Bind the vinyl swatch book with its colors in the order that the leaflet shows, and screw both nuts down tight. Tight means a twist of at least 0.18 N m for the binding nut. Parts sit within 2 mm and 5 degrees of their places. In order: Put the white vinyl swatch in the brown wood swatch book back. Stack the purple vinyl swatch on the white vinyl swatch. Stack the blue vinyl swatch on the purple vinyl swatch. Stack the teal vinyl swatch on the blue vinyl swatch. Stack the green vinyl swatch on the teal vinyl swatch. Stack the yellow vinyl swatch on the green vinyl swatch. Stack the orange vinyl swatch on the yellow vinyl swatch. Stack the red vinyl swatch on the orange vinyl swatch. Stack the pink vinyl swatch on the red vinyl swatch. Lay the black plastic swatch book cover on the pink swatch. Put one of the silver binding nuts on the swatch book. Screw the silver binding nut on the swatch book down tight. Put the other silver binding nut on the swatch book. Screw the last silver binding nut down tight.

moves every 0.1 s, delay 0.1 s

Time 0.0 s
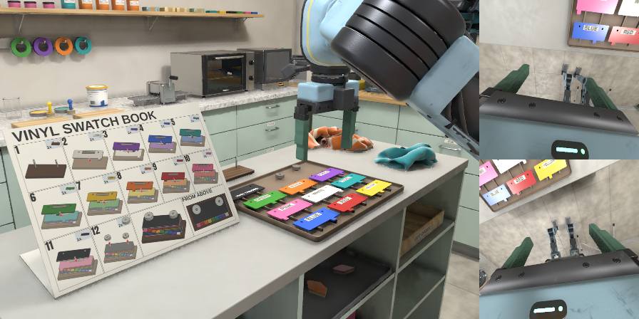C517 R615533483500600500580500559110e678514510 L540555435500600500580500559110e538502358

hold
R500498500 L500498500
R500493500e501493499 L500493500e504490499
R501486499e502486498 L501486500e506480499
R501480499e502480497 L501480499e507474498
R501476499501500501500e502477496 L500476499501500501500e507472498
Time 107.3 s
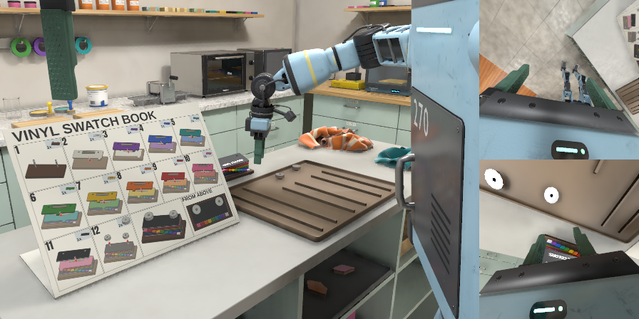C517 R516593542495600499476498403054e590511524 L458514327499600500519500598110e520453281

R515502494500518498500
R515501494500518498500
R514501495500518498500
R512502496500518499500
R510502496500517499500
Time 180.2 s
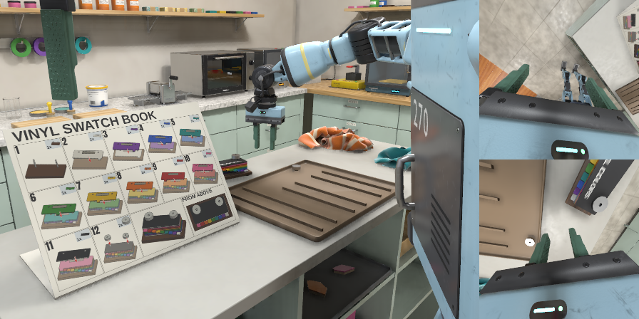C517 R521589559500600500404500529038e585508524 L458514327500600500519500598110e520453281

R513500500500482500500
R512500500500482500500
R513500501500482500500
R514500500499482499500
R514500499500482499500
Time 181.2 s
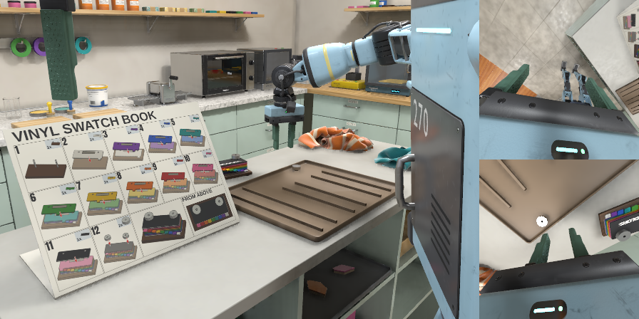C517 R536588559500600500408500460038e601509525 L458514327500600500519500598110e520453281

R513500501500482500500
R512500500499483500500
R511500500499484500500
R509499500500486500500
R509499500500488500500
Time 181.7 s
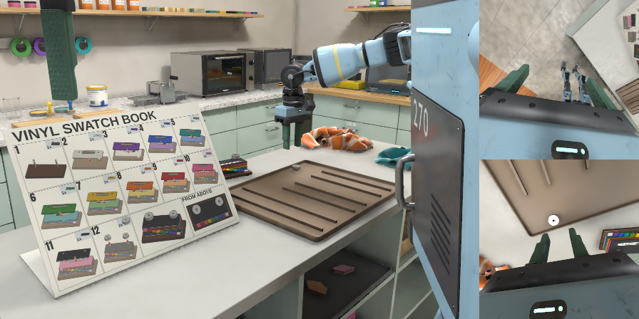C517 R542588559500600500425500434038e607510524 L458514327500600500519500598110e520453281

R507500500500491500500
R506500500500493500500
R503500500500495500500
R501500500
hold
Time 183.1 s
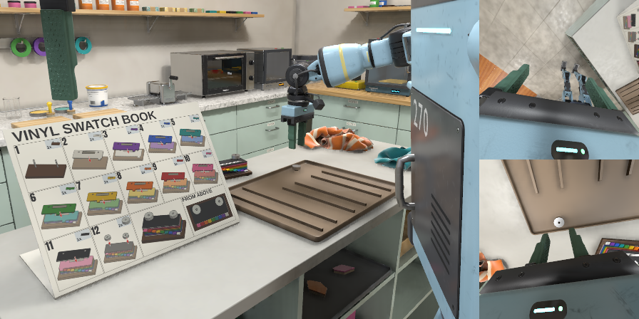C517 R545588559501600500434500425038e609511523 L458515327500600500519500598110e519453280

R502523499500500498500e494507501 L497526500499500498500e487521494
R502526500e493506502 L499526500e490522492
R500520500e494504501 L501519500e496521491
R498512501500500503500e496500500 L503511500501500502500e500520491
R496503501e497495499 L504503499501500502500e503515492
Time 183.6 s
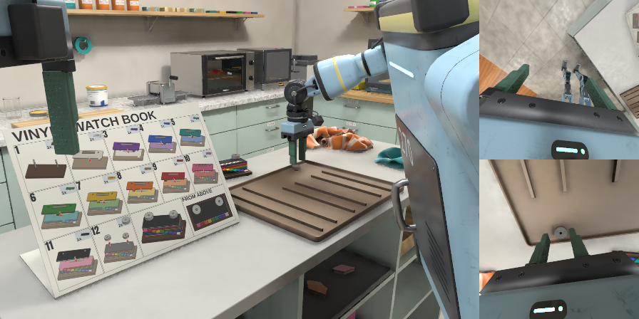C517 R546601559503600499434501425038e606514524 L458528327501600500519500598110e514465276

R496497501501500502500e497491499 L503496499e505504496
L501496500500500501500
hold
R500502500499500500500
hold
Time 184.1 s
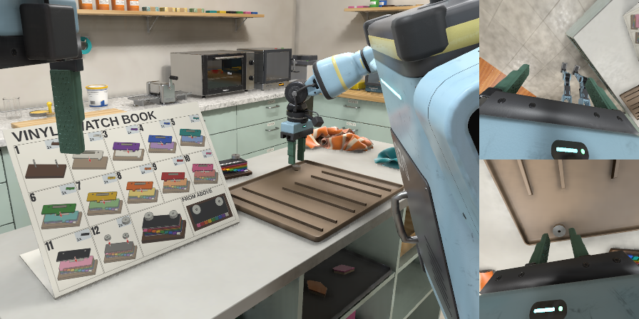C517 R545600559501600500434500425038e605511524 L458526327499600500519500598110e516466275

R500503499
R500507499500499501500
R500511500500498501500
R500511500
R500508500
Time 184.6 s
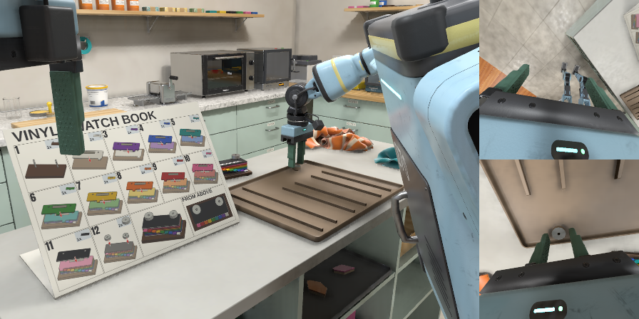C517 R544604559499600500435499424038e604513524 L458527327499600500519500598110e516466275

hold
R501501500
hold
hold
R500500500500500500462
hold
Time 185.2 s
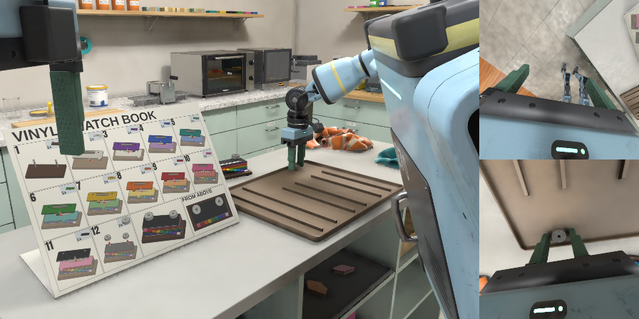C517 R545604559500600500435499424038e604513524 L458527327499600500519500598110e516466275

hold
hold
hold
hold
R499496500
R498487500
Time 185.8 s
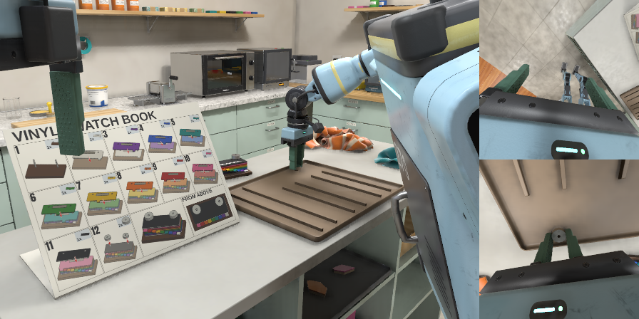C517 R545604559499600500435499424026e604513524 L458527327499600500519500598110e516466275

R495480500500498500500
R488482499500495500500
R483488497500491499500
R485494497500487499500
R486497498500484500500
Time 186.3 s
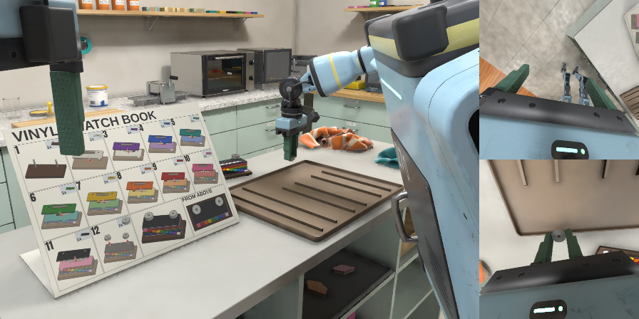C517 R538596558500600500446500416026e603514525 L458527327499600500519500598110e516466275

R481497496500482501500
R477496495500482501500
R476497495500483500500
R476497495500483500500
R476496496500483500500
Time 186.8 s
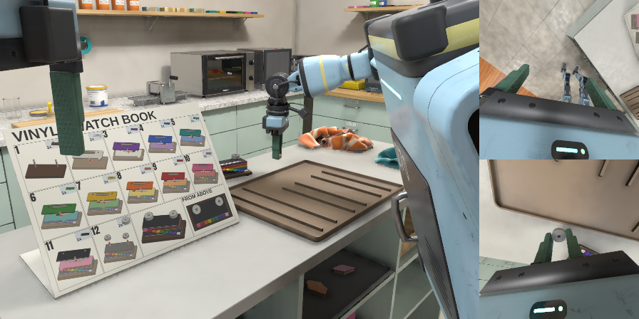C517 R527594555500600500476499403026e596521526 L458527327499600500519500598110e516466275

R476495497500483500500
R476495497500482500500
R476496496500482500500
R477497495501483500500
R477497495501483500500
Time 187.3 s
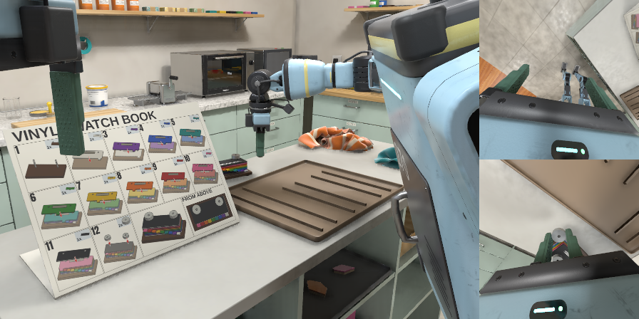C517 R513592553500600500510500400026e585529526 L458527327499600500519500598110e516466275

R478497495500483500500
R478497495500483500500
R477497496500483500500
R476497497500482500500
R476496497501482500500
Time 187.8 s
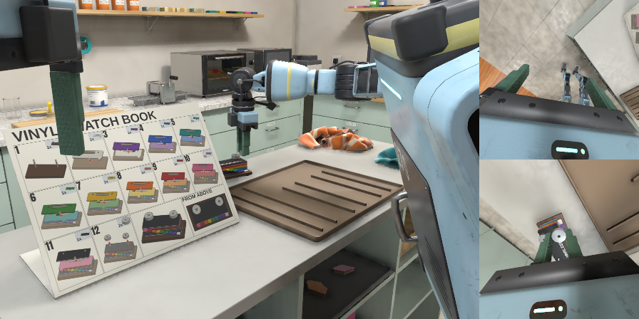C517 R501590551500600499542499409026e573535524 L458527327499600500519500598110e516466275

R476496497501483501500
R476496496500483501500
R478496496500483500500
R479496496500483500500
R481497496500484500500
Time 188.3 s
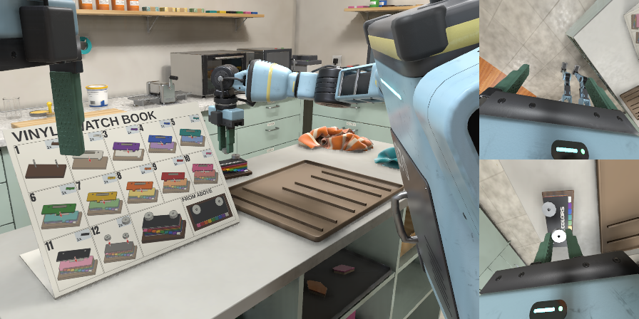C517 R488588549499600499570500428026e560537521 L458527327499600500519500598110e516466275

R487498497501485500500
R490499499501488500500
R489502499500492500500
R488504498500496500500
R492508498
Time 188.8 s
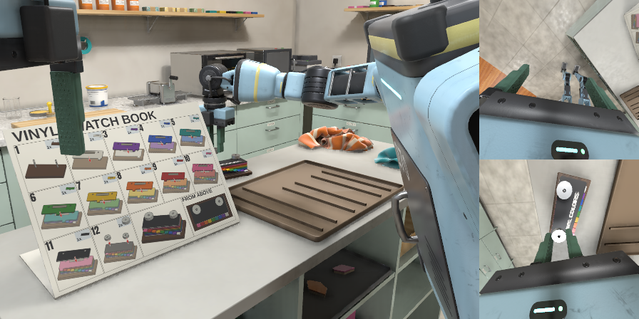C517 R481588548500600500582500443026e552537518 L458527327499600500519500598110e516466275

R497509499
hold
R500501500
hold
hold
hold
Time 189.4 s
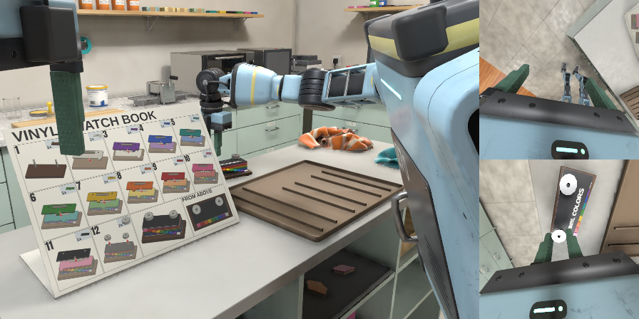C517 R480590547500600500582500443026e551538517 L458527327499600500519500598110e516466275

hold
R499501501
R499503501
R499504500
R500504500
hold
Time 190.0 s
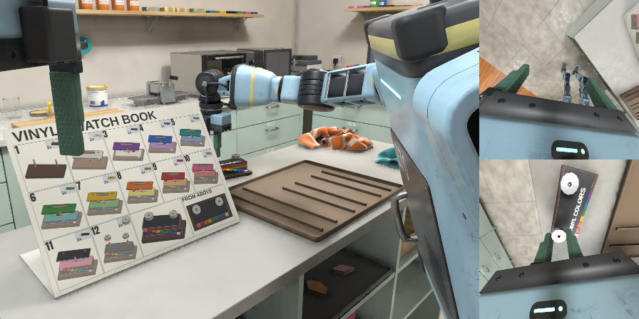C517 R480592548500600500582500443026e551538517 L458527327499600500519500598110e516466275

R500502500
hold
hold
hold
R499501500
R499503500
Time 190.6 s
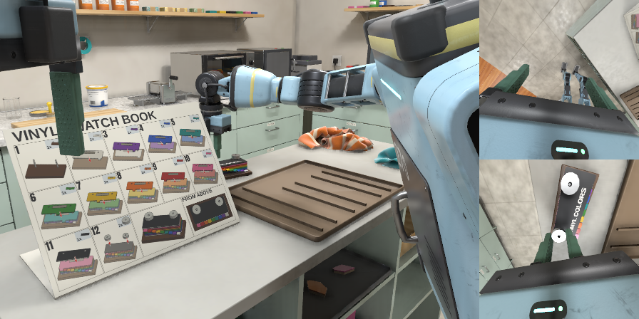C517 R480592548500600500582500443026e551539517 L458527327499600500519500598110e516466275

R499504500
R500503500
R500504500
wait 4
R500501500
R500499500
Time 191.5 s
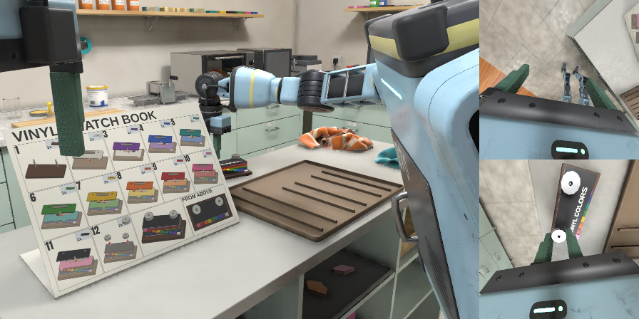C517 R480593548500600500582500443026e550539516 L458527327499600500519500598110e515466275

R500498500
R499498501 L500499500
hold
R500501500
R500502500
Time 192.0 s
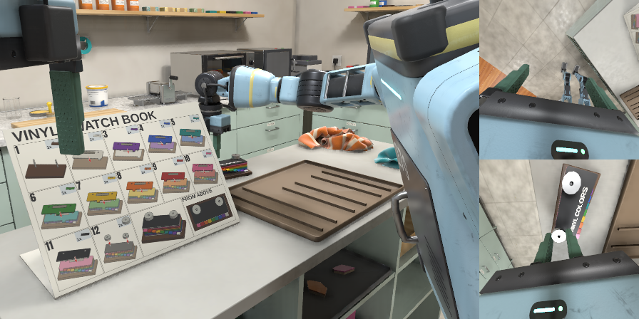C517 R479592548500600500582500443026e550539516 L458526327499600500519500598110e516466275

R501503501
R501504500
R501504500
hold
hold
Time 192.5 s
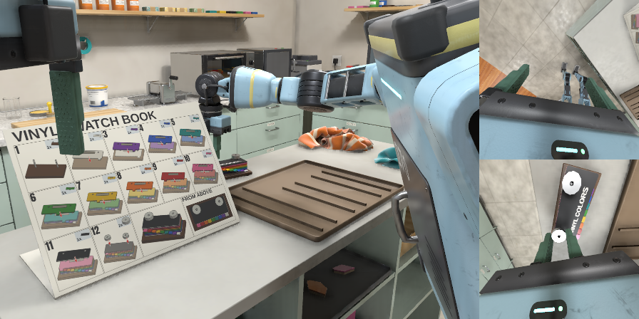C517 R480593548499600500582501443026e550539516 L458527327499600500519500598110e516466275

hold
R500502500
R500500500
R501499500
hold
R501499499
hold
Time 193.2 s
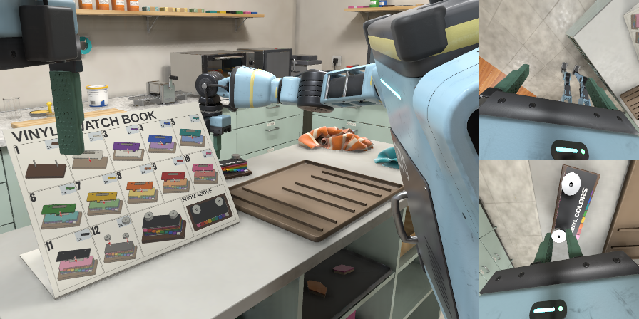C517 R480593548500600500582500443026e551539517 L458526327499600500519500598110e516466275

R500501500
R500503500
R500504499
R501503499
hold
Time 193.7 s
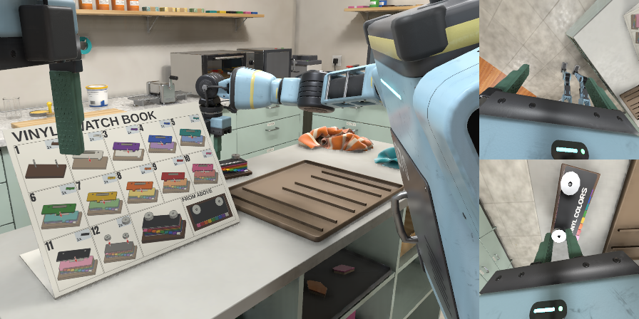C517 R480594548500600500582500443026e551539517 L458526327499600500519500598110e516466275

hold
hold
R500503500
R500506500499503500500
R499505500499521500500
R499504501500540500500
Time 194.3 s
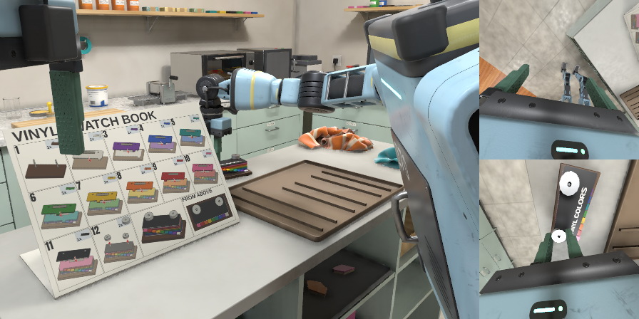C517 R480595548499600499574500433026e550540516 L459526327499600500519500598110e516466275

R499505501500548499500
R500505501500550499500
R500504500500551500500
R500504500500551500500
R500504500500551499500
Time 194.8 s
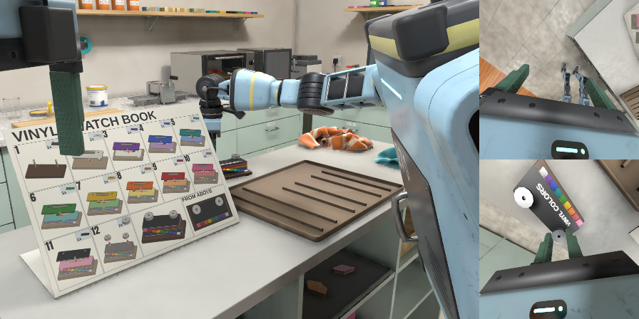C517 R480595548499600500489500401026e550541516 L458527327499600500519500598110e515466275

R500504500499551499500
R499504499499551500500
R499504499500551500500
R499504498500551500500
R499504498499550500500
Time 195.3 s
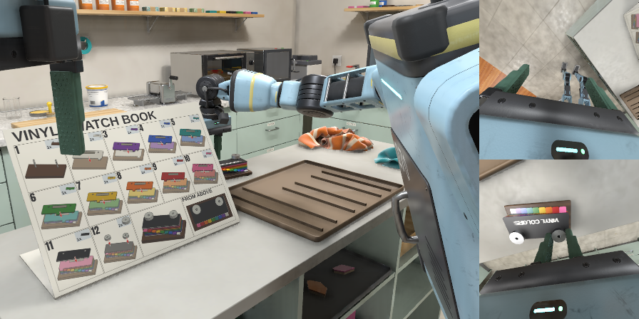C517 R480595548499600500412500452026e550542515 L459526327499600500519500598110e516466275

R499504498499550499500
R499504498499551499500
R499504498499551500500
R498504498500551500500
R498504498500550500500
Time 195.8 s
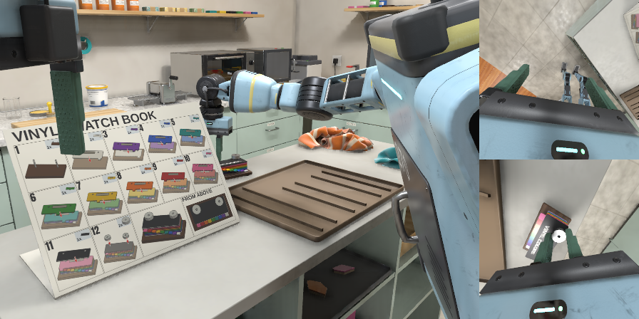C517 R481595548500600500410500544026e550543515 L459526327499600500519500598110e516466275

R498504498499550500500
R498504498499551500500
R498504498499551500500
R497504498500551500500
R497504498500547500500
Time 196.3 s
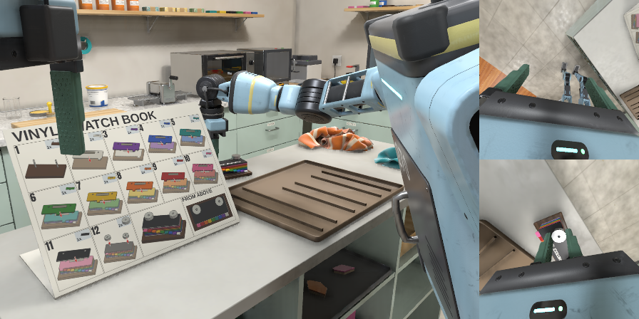C517 R481595548500600500484500599026e549545514 L459526327499600500519500598110e516466275

R497504499499529500500
hold
R498504500500502501500
hold
hold
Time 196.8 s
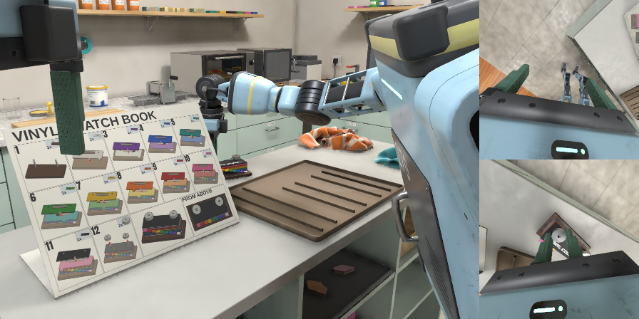C517 R480595547500600499510501599026e549546514 L459526327499600500519500598110e516466275

R498504500500500500515
R498504500500500500512
hold
hold
hold
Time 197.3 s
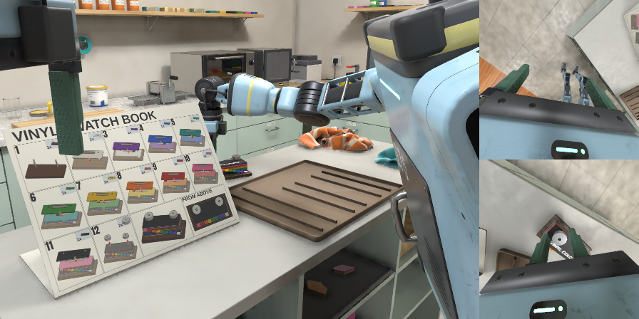C517 R480596547500600499510501599038e549546514 L458526327499600500519500598110e516466275

R500498500
R500498501500496500500
R500498501500477500500
R500499501500457500500
R500500500500448500500
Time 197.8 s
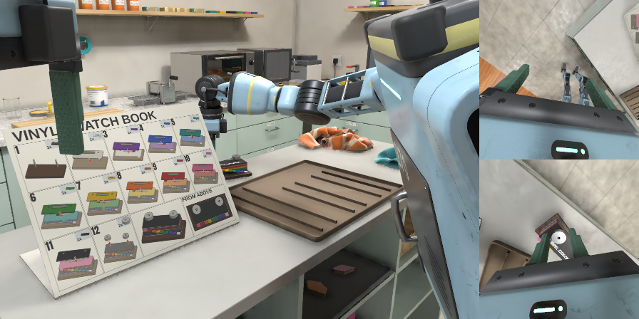C517 R480595548500600499476501597038e549545514 L458526327499600500519500598110e516466275

R500501499500447500500
R500500500500446501500
R500500500500446501500
R500500500500446500500
R500500500501446500500
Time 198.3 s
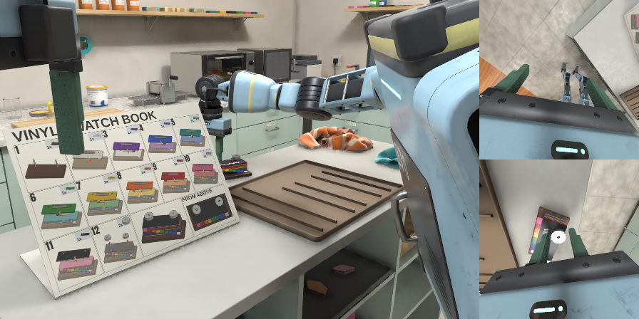C517 R480595548500600499405500530038e549543515 L458526327499600500519500598110e516466275

R500500500500446501500
R500500500500446501500
R500500500500446500500
R500500499500446500500
R500500499500446500500
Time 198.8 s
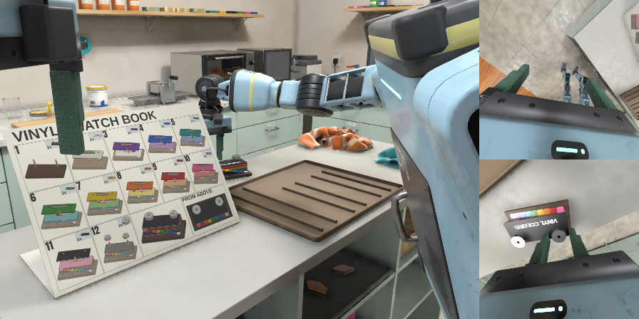C517 R480595548500600499425500434038e550541516 L458526327499600500519500598110e516466275

R500500500500446501500
R500500500500447501500
R500500501501447501500
R500501500501446500500
R500501500500446500500
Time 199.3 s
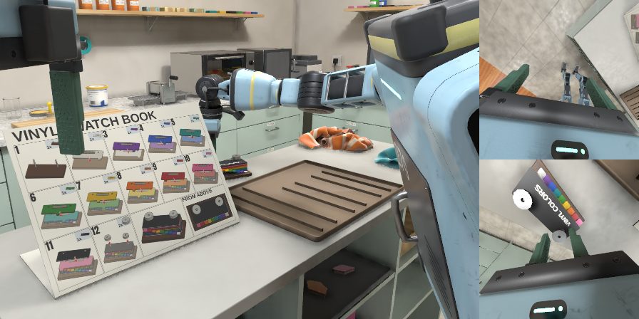C517 R480595548500600500518500402038e551539516 L458526327499600500519500598110e516466275

R499500500500446500500
R500500501500446500500
R500500500500446500500
R500500500500446500500
R499500500500446500500
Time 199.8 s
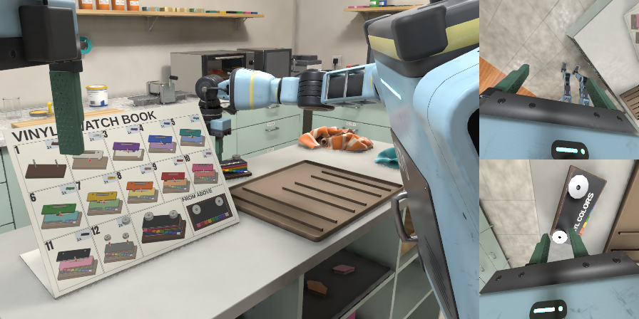C517 R480595548500600500594500465038e550538517 L458526327499600500519500598110e516466275

R500500500500447500500
R500500500500446501500
R500500500500446500500
R500500500500446500500
R500500501500450500500
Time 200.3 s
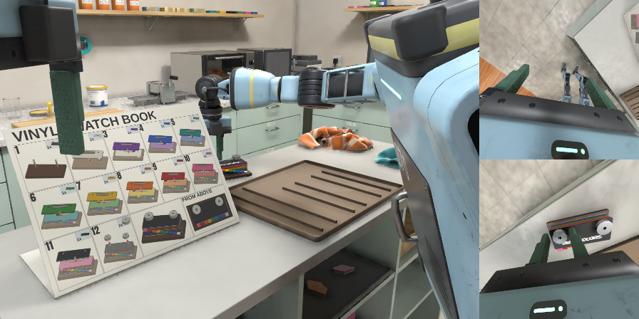C517 R479595548499600499578501562038e550537517 L458526327499600500519500598110e516466275

R500500501500469500500
R500499500
hold
hold
hold
R501500499500498500500
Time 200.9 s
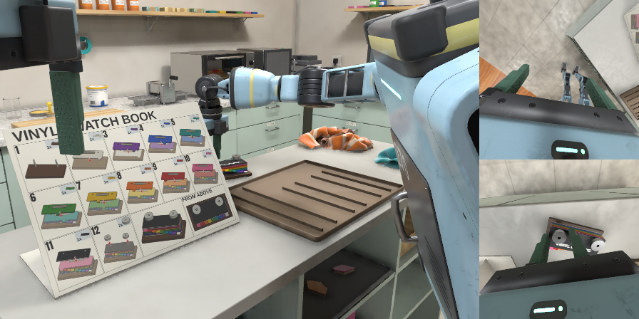C517 R480595548500600499559501581038e550537517 L458527327499600500519500598110e516466275

R503500498500496500500
R503500498500497500500
hold
hold
hold
R499500500500500500462
